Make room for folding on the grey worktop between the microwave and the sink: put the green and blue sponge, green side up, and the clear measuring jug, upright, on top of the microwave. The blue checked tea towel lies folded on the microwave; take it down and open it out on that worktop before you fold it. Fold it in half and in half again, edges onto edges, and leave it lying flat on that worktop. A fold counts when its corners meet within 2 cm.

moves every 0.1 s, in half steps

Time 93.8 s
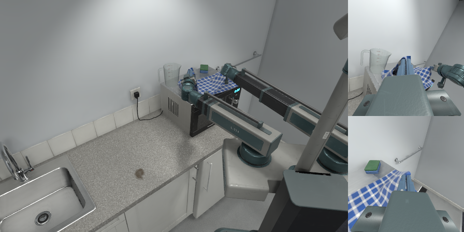C539 R600700628525540588596500473002e598675551 L528675571512499599590458489003e537675490

R503472496e500472500 L503472496e500472500
hold
hold
hold
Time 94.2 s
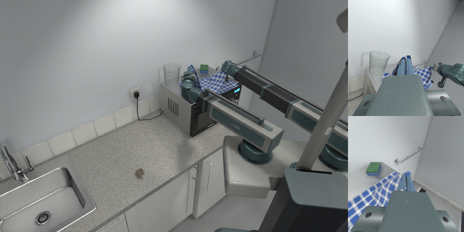C539 R600697628525540588596500473002e598671551 L528672571512500599590458489003e537671490

hold
hold
hold
R498494496503498501500 L492498488500498500500
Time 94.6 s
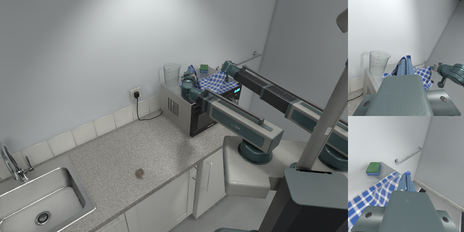C539 R600697628525540588596500473002e598671551 L528672571512500599590458489003e537671490

R495490494504496503500 L477500478498496501500
R489484492506494504500 L459500465499494503500
R487480491509492504500 L444502457497490504500
R482474491512490505500 L431502448498488505500
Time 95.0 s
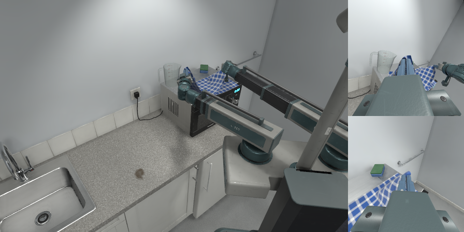C539 R597695627520537591597503477002e598671549 L519673565507501600591459494003e533671485

R479470490513490504500 L422502439498486505500
R478470489513490504500 L416502437498486505500
R476468488514488506500 L416500437498486505500
R476466488514488506500 L415500438498484505500
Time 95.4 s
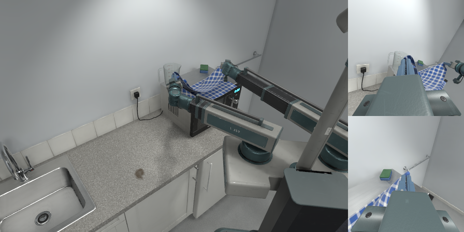C539 R592690625513529595598508484002e599671545 L503674553498503600593462503003e523671475

R475468486514488506500 L414500436497484504500
R467472479512488510500 L414500436497484504500
R457478473510486511500 L415502438497484504500
R447484466506484512500 L414504441496484505500
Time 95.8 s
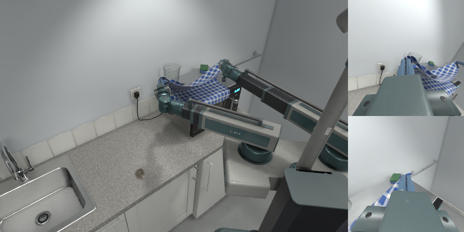C539 R585684622502520598599516494002e598671539 L483675540487505599593465514003e513671465

R438490458502482517500 L412504442496482505500
R433494453501482520500 L410504443496482505500
R433492451501482520500 L410504443495482503500
R430490450501482520500 L410504443496482502500
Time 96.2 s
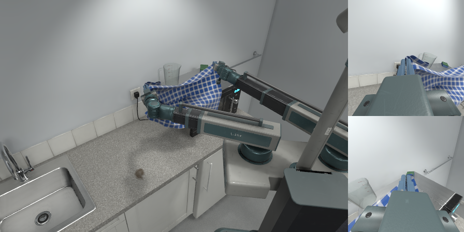C539 R569683611485517597595530509002e594671531 L460677525472508596591469529003e502671457

R428488451501480520500 L412502442497482504500
R427486450501480520500 L411500440497482504500
R427486450500482518500 L410498443497482504500
R425486451500482518500 L409496445498484505500
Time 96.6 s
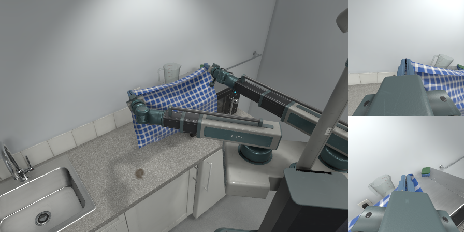C539 R552681600469514594587543522002e589671523 L440678512460509591587472541003e490671450

R423486454500484518500 L408496448497486504500
R417488457499484516500 L407496451498486501500
R414492459496486513500 L407496453500486500500
R410496460495488512500 L406498456500488500500
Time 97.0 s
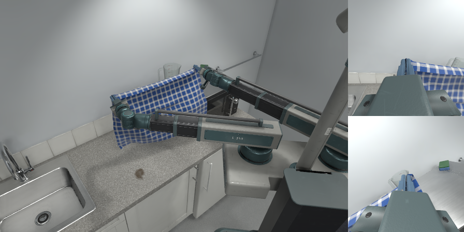C539 R534679591457512590579554531002e579671517 L419678502451509587583474550003e475671444

R408498461495488512500 L405498459498490501500
R408498461495488512500 L403498460498490501500
R409496463495488512500 L405498459500490500500
R409494463495488512500 L408496460500490500500
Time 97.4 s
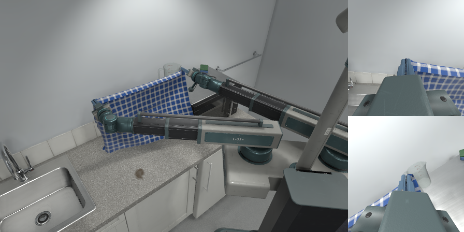C539 R512679582448512585571562535002e565671513 L398679493445510583579474555003e458671438

R412494464495488512500 L408496461500490500500
R423494468494490510500 L417496466500490500500
R434494471496490509500 L428494469500492500500
R452494480496492506500 L449494474500494500500
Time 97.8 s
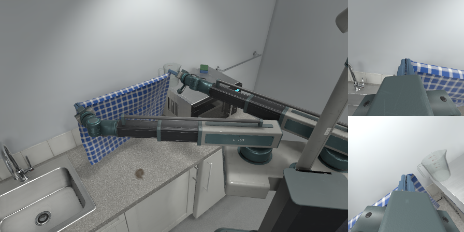C539 R494679575441511580563568537002e553671510 L379679485440511579575474560003e442671434

R470494486498496505500 L467494483
R490494494 L487494491
R502494499 L498492496
hold
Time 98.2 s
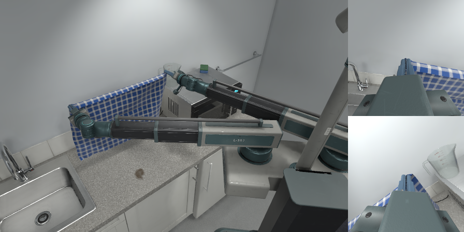C539 R489679572439510578560570538002e549671509 L374679483439510579575474561003e438671433

L502494499
L502494499500498500500
hold
hold
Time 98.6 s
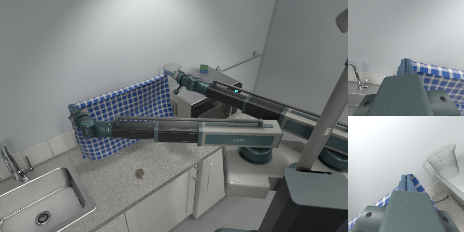C539 R489678573439510578560570538002e549671510 L374679483439510578574474561003e438671433

hold
R492500515499500498500 L491498513499498498500
R478506531496500497500 L478504531501498493500
R463512555494500496500 L463510555501498488500
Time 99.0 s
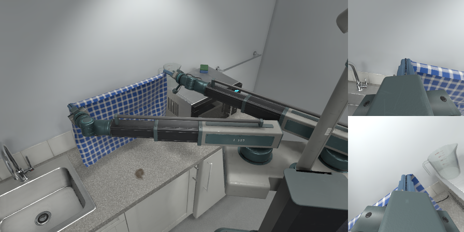C539 R487679576439512578561570537002e546671513 L372679486439512578573472562003e436671436

R450516570493500495500 L452514569501498484500
R446520575492500493500 L449520576501498479500
R451526567489500492500 L454526568498496479500
R467536546486500489500 L470534547492496479500
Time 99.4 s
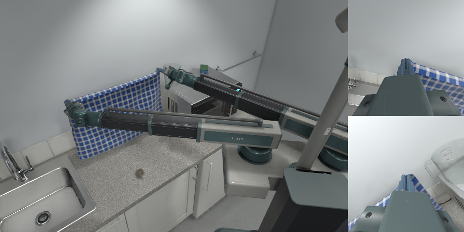C539 R476684590440519577564569533002e534671528 L361684500440519578569463562003e424671450

R487546522481500485500 L489544522486496480500
R507558496475500481500 L507556496477498478500
R518568477471500479500 L518568477470500477500
R526572467469500475500 L526572467468500476500
